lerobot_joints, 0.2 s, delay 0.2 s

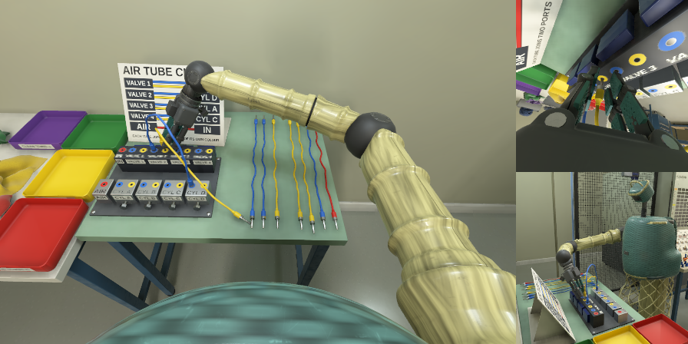R joints 80 9 100 82 104 71 134, 710 298 932, -25 53 -81, -90 -43 0, 22. Torso joints 607. Camera 129 1 1452, 65 1 -76, 2 -100 0
{"j1.pos": 79.6, "j2.pos": 8.8, "j3.pos": 100.5, "j4.pos": 82.1, "j5.pos": 103.5, "j6.pos": 71.5, "j7.pos": 133.8, "grip.pos": 19, "t1.pos": 606.9}

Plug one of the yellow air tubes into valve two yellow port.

{"j1.pos": 84.1, "j2.pos": 6.5, "j3.pos": 96.8, "j4.pos": 81.6, "j5.pos": 100.7, "j6.pos": 75.2, "j7.pos": 137.7, "grip.pos": 16, "t1.pos": 606.9}
